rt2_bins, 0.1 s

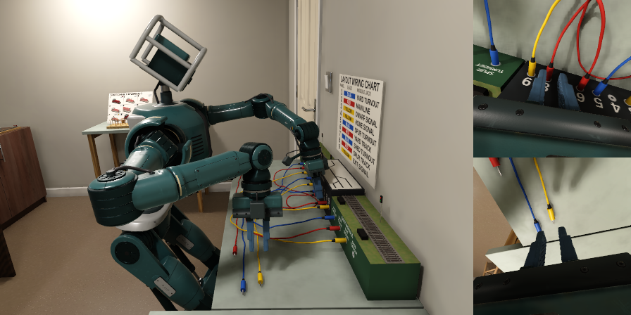R 320 -411 94, 0 -17 -98, 100 0 0, 22. L 522 -81 71, 17 -14 -98, 0 99 -14, 20. Base. Camera 324 -1049 508, -6 95 -30, 100 5 -5

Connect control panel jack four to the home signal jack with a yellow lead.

0 128 128 128 128 128 128 205 121 137 138 128 128 129 209 128 128 128
